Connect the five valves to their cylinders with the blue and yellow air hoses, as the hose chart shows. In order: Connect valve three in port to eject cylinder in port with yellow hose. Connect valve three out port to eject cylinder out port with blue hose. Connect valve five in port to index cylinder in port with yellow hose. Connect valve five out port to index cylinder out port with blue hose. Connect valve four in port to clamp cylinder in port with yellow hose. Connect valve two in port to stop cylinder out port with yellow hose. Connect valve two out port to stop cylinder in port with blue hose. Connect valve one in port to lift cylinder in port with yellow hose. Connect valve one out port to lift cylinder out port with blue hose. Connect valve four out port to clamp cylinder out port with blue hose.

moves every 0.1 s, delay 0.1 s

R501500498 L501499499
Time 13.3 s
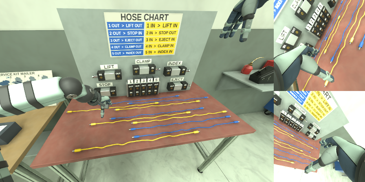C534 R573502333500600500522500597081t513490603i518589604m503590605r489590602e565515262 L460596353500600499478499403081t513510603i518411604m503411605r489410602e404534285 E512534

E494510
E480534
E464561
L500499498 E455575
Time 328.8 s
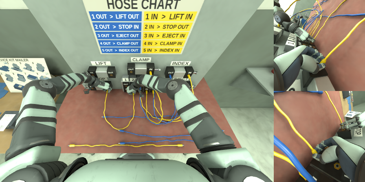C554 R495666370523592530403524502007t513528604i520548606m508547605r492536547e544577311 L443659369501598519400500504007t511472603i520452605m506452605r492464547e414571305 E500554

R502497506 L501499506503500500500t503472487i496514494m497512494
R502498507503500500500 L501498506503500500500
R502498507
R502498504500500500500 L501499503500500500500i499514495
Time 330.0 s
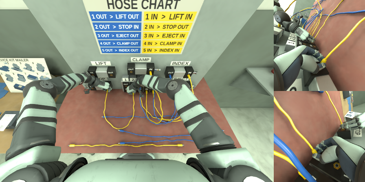C554 R495666371523592532403523502007t513528604i520549606m505547605r492536547e544577311 L443659370501598521400500504008t512472604i520452606m508452605r492464547e414571305 E500554

R502499498i500501500m502501500 L501499498503499500500m501499500
R502500498501500500500t500500499m501501500 L500499496505499500500i500499500
R502500496502499499500t500500499i500501500m501501500 L500499494508499500500t499500500i500499500m500499500
R502501495t500498500i500503500m501503500e502504500 L500500494509498500500t500502500i500497500m500497500
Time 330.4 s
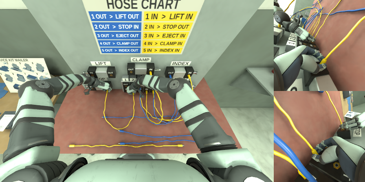C554 R495666370523591534403524502012t514526604i520550606m508549605r492536547e545575311 L443659369501596527400500503012t512475604i520450606m509450606r492464547e410568302 E500554

R502501496501499500500t500495500i500507499m500507499r500499502 L500500495507498500500t500505500i500493499m499493499r500501502
R502500497t499496500i500505499r500498505 L500499497504499500500t500504500i500495499r500502505
Rt499498500m498503500r500498506 Lt500501500m498497499r500502505
Rt499501501i499500500m498500501r500499505 Lt501498500m498500500r500501505
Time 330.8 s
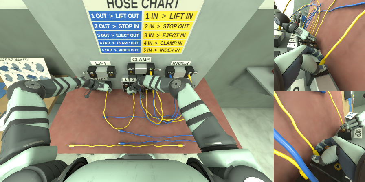C554 R495666369523591535403524501021t513522604i520555605m508555604r492535549e547576311 L443659368501594535400500501021t512478604i520445605m508444605r492465549e408567301 E500554

Ri500499500r500500504 Lm498501500r500500504
Li500501500
Rt500502500i500499500m499498500r500500502 Lm499501500r500500502
Rt500506500i500496500m499495500 Lt500497500i500504500m500505500
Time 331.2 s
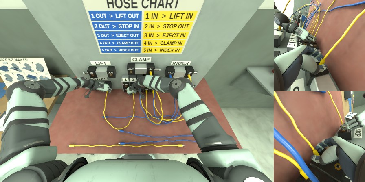C554 R495666369523591535403524501020t513523605i520555605m506555605r492534555e547576311 L442659368501594535400500501020t513476604i520444605m506444605r492466554e407567300 E500554

R502500498t500506500i500495500m500495500 L502499499501500501500
Rt500506500i500495500m500495500 Lt500497500i500504500m500505500
Rt500501500i500495500 L501499498500500500500t500497500i500504500m500505500
Rt500503499i500498500m500499499 Lt500499500i500504500m500501500
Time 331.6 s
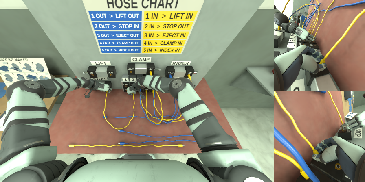C554 R495666369523591535403524501011t512527605i520551605m506551606r492534556e547576311 L443659368500593536400499501013t513474604i520448605m506449605r492466555e408567300 E500554

Rt502517494i499494497m499492496r500500499 Lt500502500i500504500
Rt504531486i497488495m499486493r500500497 Lt500501500i500502500m500502499
Rt506538478i496482492m499481490 Lt501486496i499506498m499508497r500500499
Ri497482492r500500498 L501498499t503474490i498511495m499513494r500500497
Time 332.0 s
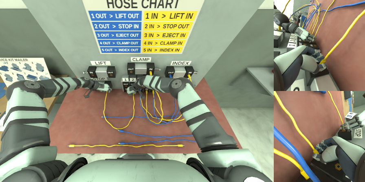C554 R495666369523591535403524501008t512529605i520549605m505550605r492534554e547576311 L443659368500593536400500501012t513475604i520452606m506449605r492466555e407567300 E500554

R500498499i497481491m499481489r500500498 Lt503477491
R501497500501499500500t505535480r500500498 L501498500t503475489i497512494m499514493r500500497
R502497502r500500498 L501498501500501500500
R502498502500498500500t504531484i495485494m499484492r500500498 L501498503500502500500t503475488r500500498
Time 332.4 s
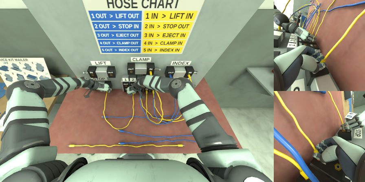C554 R495666369523591535403524500007t513531604i522549605m505550605r492534551e547576311 L443659368500594535400500501007t513471604i521453605m506451605r492466552e408567300 E500554

R502498503500498500500t503530485i494487494r500500498 L501498505501502500500t504472486i497514494m498516492r500500498
R502498504t504533482i495484493m499483491r500500498 Lt504469483i497516492m498517490r500500498
Rt504535480i497481492m499481490r500501498 Lt504468482i496518491m498519489r500500498
Rt505536478i497479491m500480489 Lt504466481i495518492r500499498
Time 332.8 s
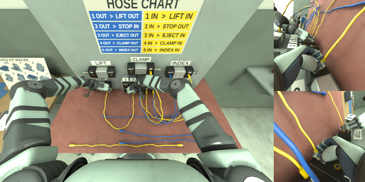C554 R495666370522591535403524498007t514531604i520550606m503550605r492534549e546576312 L443659369501594535400500504006t514471604i523453605m506451605r492466550e409568302 E500554

Lm499520489
Rr500501499
Lt504466480i496520491r500499499
R503499503501500500500 L499498504
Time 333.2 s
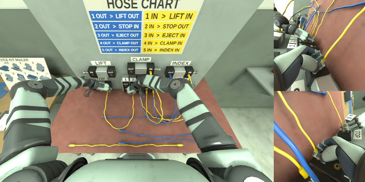C554 R495666370522591535403524498007t514531604i519551606m506550606r492535548e546576312 L443659369501594535400500504006t514470604i520451605m504451605r492465548e409568302 E500554

R504499504501499500500 L499498505501500500500
R505498505501498500500 L500498506
R505498506 L500498507
R505498508501499500500 L499498509501500501500
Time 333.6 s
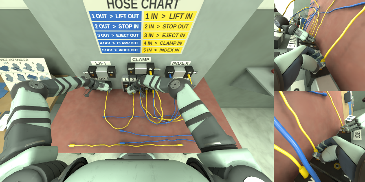C554 R495666371521591536403524495007t515531604i519551606m507551606r492536547e546576312 L443659369502594535400500505006t514470603i519451606m504451605r492465547e409568303 E500554

R505499508501499500500m497479488 L499498510
R505499508
R505498508 L499498510502499500500
hold
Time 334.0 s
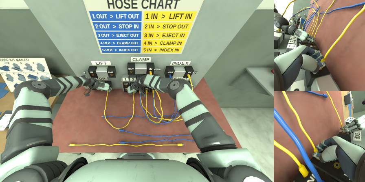C554 R496666372519591536403523493007t515532604i519551606m506551606r492536547e545577313 L443659371502594534400500506006t515470603i519451606m504451605r492465547e410569304 E500554

hold
R505499509501501500500 L498497510502500500500
R506499511501500500500 L497497510502501500500
R507498512 L497497511
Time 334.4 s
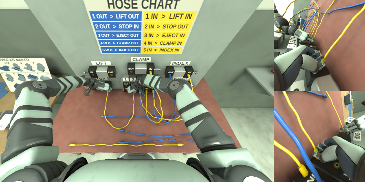C554 R496666372519591536403523492007t515532604i519551606m506551606r492536547e545578313 L443659371503594534400500507006t515469603i519450606m504451605r492465547e411570305 E500554

R507497513502500499500 L497497512502500501500
R508498514t502535479m498478487
R508498514502501500500t503535479m498479489 L498497511
hold
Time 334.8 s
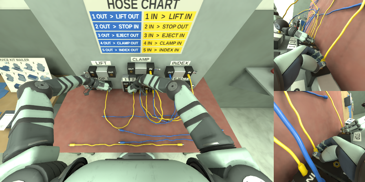C554 R496666373518592536403523490007t516532604i519552606m506551606r492536547e544578313 L442659372503594534400500509006t515469603i519450606m504451605r492465547e411570305 E500554

hold
hold
hold
R506499507 L499498505
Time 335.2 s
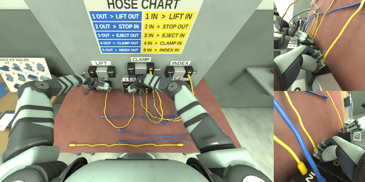C554 R496666373518592536403523489006t516533604i519552606m505552606r492536547e544579312 L443658372503594534400500509006t514469603i519450606m504451606r492465547e411570305 E500554

R505499504 L500498502502499500500
R504499501 L500498500
R503499499 L501498498
R502499498 L501498497
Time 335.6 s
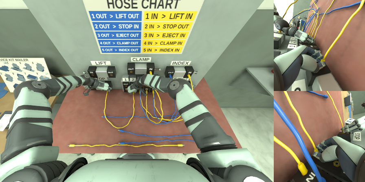C554 R496666372518591537403523490007t515533604i518552606m504551606r492536547e546577311 L443658370503594535400500509006t514470603i519451606m504451606r492465547e410569303 E500554

R502499498 L501498496
hold
R503498498
hold
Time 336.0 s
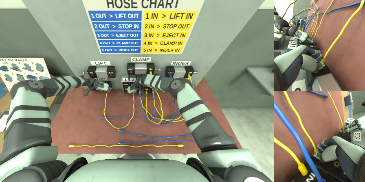C554 R496666370519591537403523491007t514532604i518552606m504551606r492536547e547576311 L443658369503593535400500508006t513470603i519451606m504451606r492465547e409568301 E500554

hold
Rt504528485i499483493m500484492 L501498498t505466482i497521490r500499500
Rt501510497i500494499m500494498 L501498499t503474488i498515493m500515492r500500501
R502498498t500499500i499500500m501500500 L501497499t501493498i500502498m501503497r500501504
R502496497i499501500m501500500 L501495498t500506500i500494499m502494499r500503506
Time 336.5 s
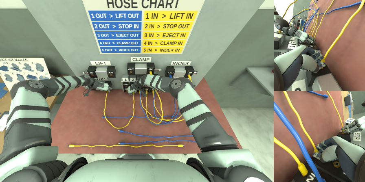C554 R496665370519591537403523491009t513531605i519553607m504552607r492536547e547576311 L443658369503594535400500508007t513471604i519451605m501452605r492465549e409568301 E500554

R501492495t501500499m500500499 L501492495t500508501i501493500m503492501r500502506
R499487491t501500499i500500499m500500499 L501487491t500508501i501493500m502492501r500500505e493492495
R498482484t500497500i499502499m500502499 L501481484t500504500i500497500m502497500e488486491
R497478478t499492501i500505500m500506500r500499502 L500479479500499500500t500501500
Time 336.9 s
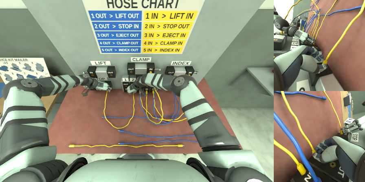C555 R495662368519591537403524492010t514531604i518554606m504553606r492536547e548572311 L443654367503593536400500508022t513478605i520443605m505443605r492466555e407565300 E500554

R498473475500503501500i501503500m501504500r500499504e516477500 L499486481500496500500i500501500m500501500
R499468474500507501500m501501499r500499504e519474498 L499496485499493499500
R501464472500509502500i502499499r500499505e519473497 L499500486498490498500
R501460470500509503500r500499504 L499500486498489499500
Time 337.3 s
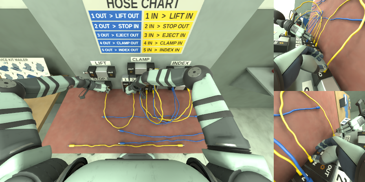C554 R494649357520591536403522498021t513523605i519557606m505557605r492535551e556561311 L442650360501594535400501500022t513478605i520444605m505444605r492466556e401558295 E500554

R501458468499510503500r500499503 L499500484498489499500
R501458467499510502500r500500502 L499500484499488498500
R502458467500510502500 L499500485499488498500
R506459468500511502500 L499501486498489498500
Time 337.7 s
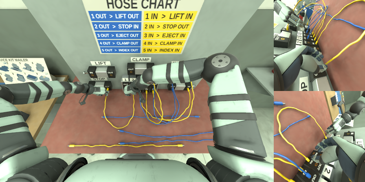C554 R494631343522592533403518513021t513523605i520556605m505556605r492534555e563547308 L441651353497595532402503482022t513478605i520444605m505444605r492466556e395557289 E500554

R518465472499513503500e522477486 L499500487498488498500
R532472476499514504500 L499500488499488499500
R544483483499514504500 L500500490499489499500
R551492490499514503500 L500500491499491499500
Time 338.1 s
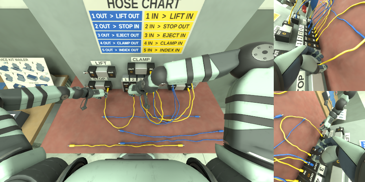C554 R504617332523593528406513532021t513523605i520556605m505556605r492534555e574535301 L440651348494595529407505465022t513478605i520444605m505444605r492466556e391557284 E500554

R552498494499513503500 L499500492499492499500
R552499495500513503500e546509478 L499500494499493499500
R552500495500513503500 L499500494499493499500
R553500494499513503500 L499500494499494499500
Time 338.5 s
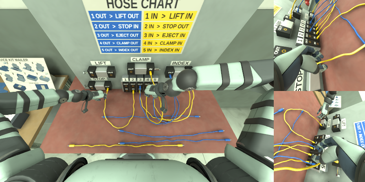C554 R527616329523595523414509551021t513523605i520556605m505556605r492534555e593535291 L439651345492596527412506453022t513478605i520444605m505444605r492466556e388558281 E500554

R553499494500513503500 L499500494499494499500
R552499495500513502500 L499500494499493499500
R552499495499513502500 L499500495499493499500
R552499495499513503500 L499500495499493499500
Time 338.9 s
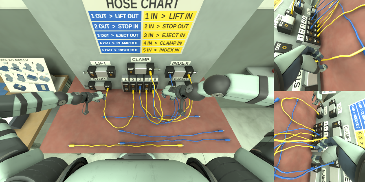C554 R550616327523596518426505567021t513523605i520556605m505556605r492534555e612542276 L438652343491597524417506444022t513478605i520444605m505444605r492466556e387559280 E500554

R553499495500513503500 L499500495500493499500
R552500495500513502500 L499499494500493499500
R552500495500513502500 L499500494499493499500
R552499495500513503500 L498500495499493499500
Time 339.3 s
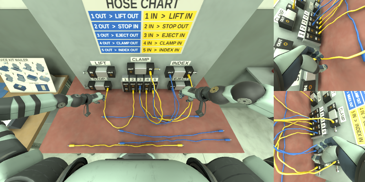C554 R576616324521597513442502582021t513523605i520556605m505556605r492534555e627560251 L437652341490597522425507435022t513478605i520444605m505444605r492466556e385559278 E500554

R552499495500513503500 L498500494499493499500e497504496
R551500495499513503500 L498500494499492499500
R551502495499513502500 L497502492499490499500
R549505495500514502500e498522482 L496502490498488498500
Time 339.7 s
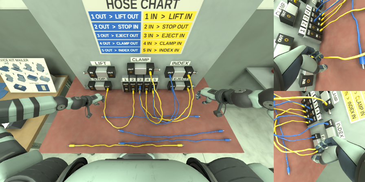C554 R596617323517598508457500590021t513523605i520556605m505556605r492534555e628573241 L436653339489598519432507427022t513478605i520444605m505444605r492466556e384561276 E500554

R542514496500515503500e498517483 L495502487498485497500
R532524496500514503500 L494501486498483497500
R519533497500514503500 L493502485498483498500
R509540499500513503500 L493503485498483498500
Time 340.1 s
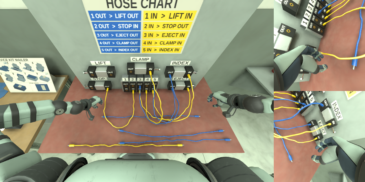C554 R613625321514599505478498598021t513523605i520556605m505556605r492534555e627582233 L434653334489599513452506413022t513478605i520444605m505444605r492466556e382562273 E500554

R503541499500511502500 L493504485497483498500
R501539499500510502500 L493504484497482497500
R499538499500510502500 L493505484498482497500
R499539499500509502500e499505502 L493508484498483498500
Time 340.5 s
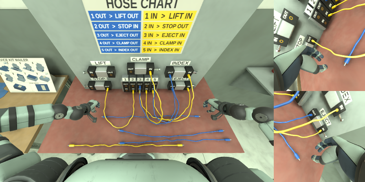C554 R614643321510599502495499600021t513523605i520556605m505556605r492534555e626585230 L431655327490599506477504403022t513478605i520444605m505444605r492466556e381563271 E500554

R500540499501508502500 L494514486498486498500
R500539499501506501500 L495519490499489498500
R499532499 L497521494499494499500
R500521499500501500500 L499518498
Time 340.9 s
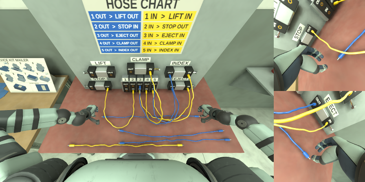C554 R614662321508600501506499600021t513523605i520556605m505556605r492534555e626586233 L429663322492600502497502400022t513478605i520444605m505444605r492466556e382566274 E500554

R500511499 L499511499
hold
hold
hold
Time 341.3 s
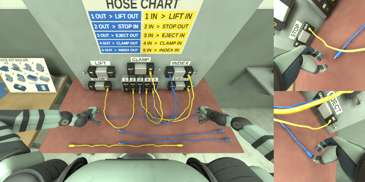C554 R614665321508600501506499600021t513523605i520556605m505556605r492534555e626587234 L429666321492600502497501400022t513478605i520444605m505444605r492466556e383567276 E500554

hold
hold
R499499499 L499500500
R498499500 L499501500
L499500500
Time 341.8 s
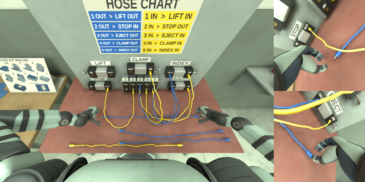C554 R614665321508600501506499600021t513523605i520556605m505556605r492534555e626587234 L429666322492600502497502400022t513478605i520444605m505444605r492466556e383568276 E500554

R499499499
hold
hold
R501507500e498508502 L501507499500499500500t500499500
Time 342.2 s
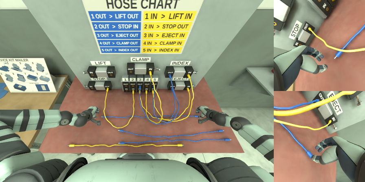C554 R614665321508600501506499600021t513523605i520556605m505556605r492534555e626587234 L429666322492600502497501400022t513478605i520444605m505444605r492466556e383567276 E500554

R503516502499501500500e496515504 L502515499500498500500t500494499i500502500m500503499r500500499
R502520502e495518503 L502518499500498500500t500498500i500501500m500501500r500501500
R501520501e494519500 L501518500t500496499i500501500m500502500
R500517499e494518500 L500515499t500501500m500500501
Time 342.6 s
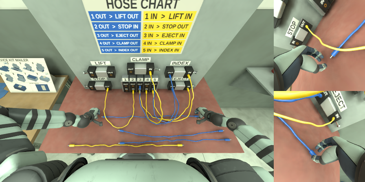C554 R614672322508600499507500600021t513523605i520556605m505556605r492534555e625592235 L429673322492600501500501400017t513475604i520445605m505446605r492466556e386570280 E500554

R500512499500500500500 L500511499
R499509497 Lm500499500r500499500
L499505499t500502501
R500509497
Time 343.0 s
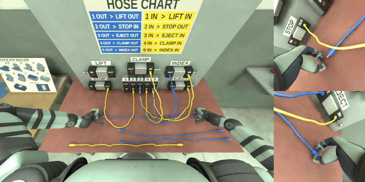C554 R615675324508600500507499600021t512522604i520556605m505556605r492534555e624596237 L430675323493600502500502400016t513474604i520445605m505445606r492466556e388573284 E500554

Lt500503501
Lt500504501i500499501m500499500
Ri500501501 L499504499t500505501
L501503499
L507503499t500506501i500498500
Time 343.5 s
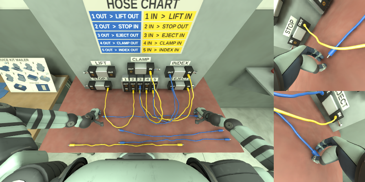C554 R615674324508600500507499600021t512522605i520555605m505556605r492534555e624596237 L430675323493600502500502400017t512475604i520446605m505444605r492466556e388573284 E500554

L515503499i500497500
L521503498
Rt502502500 L524503498e512508514
Ri501503501 L522503499t505503501e511509512
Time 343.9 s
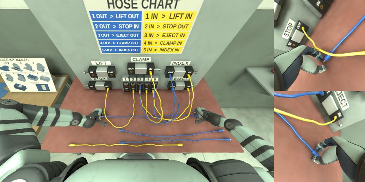C554 R615675324508600500507499600021t512522605i519555605m505556605r492534555e624596236 L437676323492600502500502400022t509478604i520444605m505444605r492466556e392575289 E500554

L518503499
L512505499t506502501
Rt502502500 L507507499499500500500t507501501
L504507499t509500501
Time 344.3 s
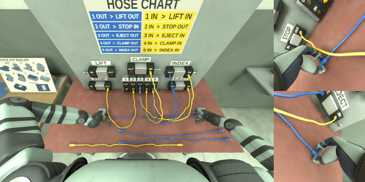C554 R615675324508600501507499600021t512522605i520555605m505556605r492534555e624596237 L442676323492600502500502400023t508479604i519444605m505444605r492466556e395576291 E500554

Ri501504501 Lt511500501i501499501
Rt503502500 Lt512499501
Lt512499501
Rt502503499i501500500m500499500 Lt508497500i501501500m500502500
Rt501506500i500495500m500496500 L503506498501500500500t504493500i500505500m500505500
L503506498502500500500i500506500m500505500
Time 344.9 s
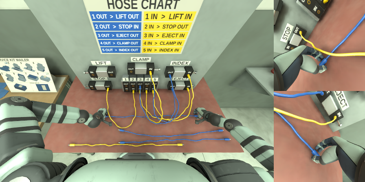C554 R615675324508600501507499600021t512522605i520556605m505556605r492534555e624596237 L442675323492600501500501400022t509479605i520444606m505445605r492466556e395576292 E500554

Rt500505500i500495500m500496500 Lt504493500i500506500m500505500
Rt500507499i500494499m500496500 Lt505492500i500507500m500505500
Rt500507499i500493499m500496500 Lt505492500i500507500m500505500
R500510497498500500500m500496501 Lt505495499i500507499
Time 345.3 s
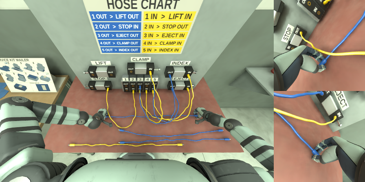C554 R615675324508600501507499600013t512525605i520550605m505551605r492534555e624596237 L443675323492600503500503400012t508476605i520451606m505451606r492466556e395576292 E500554

Rt501504499i499499500m500499500 Lt505490498i499505498m500504498
R500509498t502510497i499497499m500497498r500500499 L500506501t506484496i498507497m500506497r500500498
R501506497t502516495i498495498m500495497r500500497 L500502501t507478494i497509497m499509496
R500501497t503518494i499494498m500494497 L500498501t507477493i498509496r500500497
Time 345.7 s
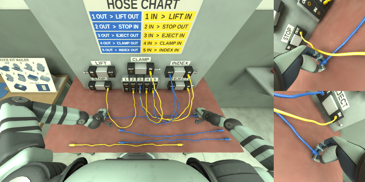C554 R615675324508600500507500600011t511525605i520548605m505549605r492534555e624597237 L443675323492600503500503400009t507476605i520455606m505453605r492466555e395576292 E500554

R499494498499500496500i499493498m500493497r500500498 L502491501501500503500
R498489498499500494500i499492497r500500498 L503486500501500506500i498510496r500500498
R498490497500500496500r500500498 L502489498r500500498
R499495497500500498500 L500496498
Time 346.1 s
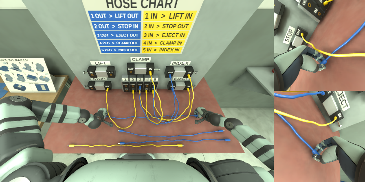C554 R614672322513599498507501600009t512527604i520549605m505549605r492534551e624593236 L443671322487599503500503400008t508474605i521454606m504453606r492466552e395576291 E500554

Rt502516495r500500498 L499499499r500500498
L499500499500500501500
Lr500500498
Rr500501498
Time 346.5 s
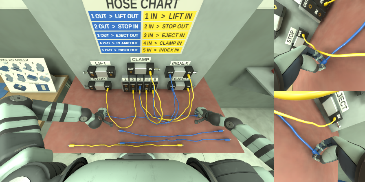C554 R614671322514599498507501600009t512527604i520548605m505549605r492534550e625593236 L443671322486599503500503400008t508474605i521454606m504453606r492466550e396576292 E500554

L500501499500500499500
L499506498500500496500r500499498
L497509499500500494500
Rr499501499 L496508500
